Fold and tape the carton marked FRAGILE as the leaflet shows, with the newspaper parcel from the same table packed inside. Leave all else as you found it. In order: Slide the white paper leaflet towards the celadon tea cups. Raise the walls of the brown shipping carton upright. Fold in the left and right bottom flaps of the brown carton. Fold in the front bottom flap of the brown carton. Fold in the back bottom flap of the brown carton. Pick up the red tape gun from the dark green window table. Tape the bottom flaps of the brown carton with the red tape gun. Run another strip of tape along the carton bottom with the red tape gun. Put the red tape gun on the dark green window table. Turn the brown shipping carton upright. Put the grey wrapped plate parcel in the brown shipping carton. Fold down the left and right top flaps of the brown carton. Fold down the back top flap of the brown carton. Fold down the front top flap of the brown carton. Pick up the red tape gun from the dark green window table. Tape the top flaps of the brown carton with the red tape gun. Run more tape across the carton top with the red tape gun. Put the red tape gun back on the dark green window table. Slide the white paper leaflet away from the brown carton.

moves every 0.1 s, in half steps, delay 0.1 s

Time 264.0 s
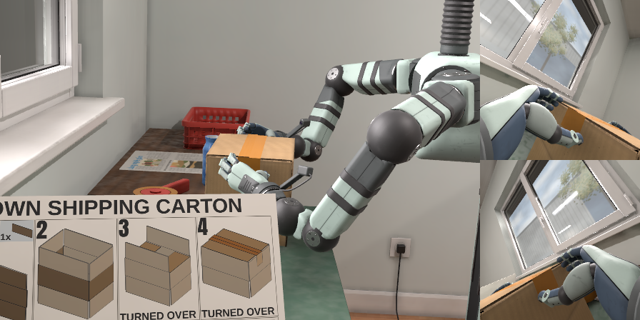C513 R513587693488498401412455511060t513503604i518575605m503575605r489576602e576562766 L505587612506499600590544496062t512498605i518424605m503424605r490423602e566560550

R496544499502502518500e503566474 L499544504501500520500t500499500i500500499m500501500e495578536
R498524500501500508500 L500524502i500498500
hold
R502500502 Lm500499500
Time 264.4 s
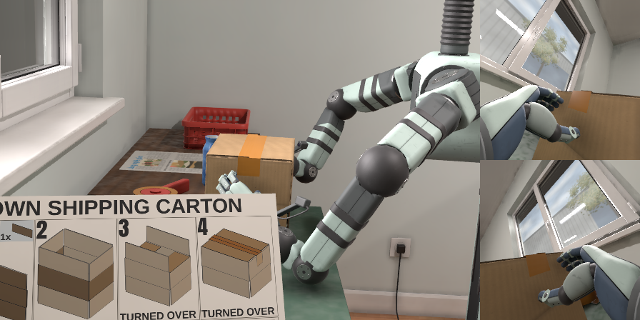C513 R512594692488498401417445511060t513503604i518575605m503575605r489576602e577571762 L505595613506498600584554496057t512495605i518425605m503425605r490424602e565570555

hold
hold
hold
hold
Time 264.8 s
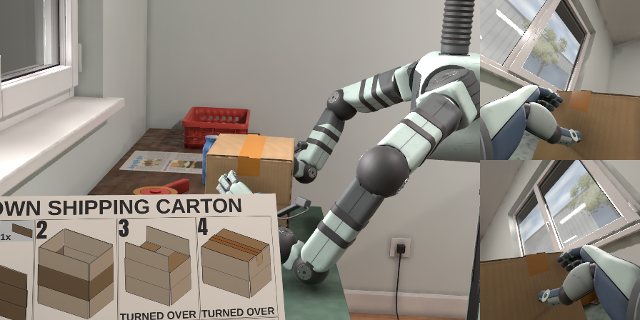C513 R512594693488498401417445511060t513503604i518575605m503575605r489576602e577571762 L505595613506498600584554496060t512497605i518424605m503425605r490424602e565570555

L503496504
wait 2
L504498502
hold
R502500498 L505498505
R505502489e500504498 L508498513
